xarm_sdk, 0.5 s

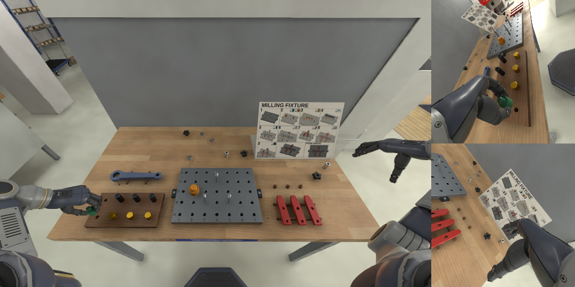R 430 -539 1094, 0 0 -100, 90 43 0, 96, tips 15 -12 123, 21 106 124, 4 106 125, -13 107 122, -28 104 102. L 344 466 936, 0 0 -100, -50 87 0, 21, tips 16 -30 124, 24 -65 125, 7 -65 125, -10 -42 56, -22 -41 51. Base. Head 0 46. Camera 114 0 1531, 70 0 -72, 0 -100 0
right.set_servo_cartesian([430.3, -539.2, 1094.5, -179.9, -0.1, 115.6])
right.set_gripper_position(850)
right.move_thumb(15.0, -12.0, 123.1)
right.move_index(21.1, 105.7, 124.2)
right.move_middle(4.0, 106.2, 125.3)
right.move_ring(-12.5, 106.7, 121.6)
right.move_little(-28.1, 104.4, 102.2)
left.set_servo_cartesian([344.5, 466.4, 936.4, 179.9, 0.2, -150.1])
left.set_gripper_position(183)
left.move_thumb(15.5, -29.8, 123.6)
left.move_index(23.9, -65.4, 125.2)
left.move_middle(6.5, -65.4, 124.5)
left.move_ring(-10.1, -42.3, 56.1)
left.move_little(-21.6, -41.3, 51.2)
base.move(0.0, 0.0, 0.0)
head.move(-0.1, 45.7)

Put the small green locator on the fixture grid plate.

right.set_servo_cartesian([430.4, -539.8, 1094.1, -180.0, -0.1, 115.6])
right.move_thumb(14.9, -11.9, 123.1)
right.move_index(21.1, 105.6, 124.3)
right.move_middle(3.9, 106.2, 125.3)
right.move_ring(-12.6, 106.7, 121.6)
right.move_little(-28.2, 104.3, 102.2)
left.set_servo_cartesian([365.7, 352.3, 962.5, 179.9, 0.0, -150.1])
left.set_gripper_position(53)
left.move_thumb(17.2, -45.1, 118.9)
left.move_index(22.8, -58.3, 123.2)
left.move_middle(6.3, -59.4, 122.2)
left.move_ring(-10.1, -43.3, 55.6)
left.move_little(-21.2, -41.3, 51.2)
base.move(-0.1, 0.0, 0.0)
